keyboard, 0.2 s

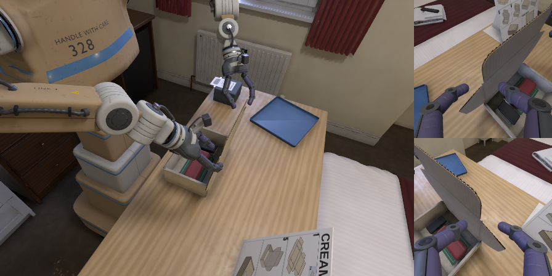R 55 487 388, 66 71 25, 32 4 -95, 48, tips 0 -33 145, 0 32 146. L 152 485 618, 27 71 -65, -91 -4 -42, 46, tips 0 32 146, 0 -30 146. Base. Camera 736, 5 73 68, 100 -7 0

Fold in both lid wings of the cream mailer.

R> a1 L> a1 r1 z2 thumb 0 1 0 index 0 -2 0
